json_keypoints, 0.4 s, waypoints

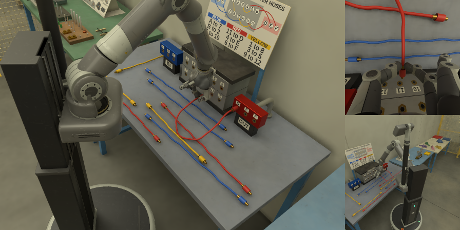R 528 312 100, 3 17 -98, -51 85 13, 4, tips 0 -14 175, 30 102 174, 0 14 176, -30 103 173. Base. Camera 228 -830 1026, 11 73 -67, 99 -11 5
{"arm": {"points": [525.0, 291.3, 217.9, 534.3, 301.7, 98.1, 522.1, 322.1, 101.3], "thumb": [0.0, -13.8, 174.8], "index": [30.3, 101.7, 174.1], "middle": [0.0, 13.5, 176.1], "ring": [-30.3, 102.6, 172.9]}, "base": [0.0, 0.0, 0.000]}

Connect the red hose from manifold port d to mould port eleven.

{"arm": {"points": [543.2, 300.8, 205.3, 551.4, 313.2, 85.8, 541.3, 330.2, 88.5], "thumb": [0.0, 10.9, 161.6], "index": [30.3, 107.8, 169.9], "middle": [0.0, -22.9, 155.3], "ring": [-30.3, 95.1, 176.0]}}
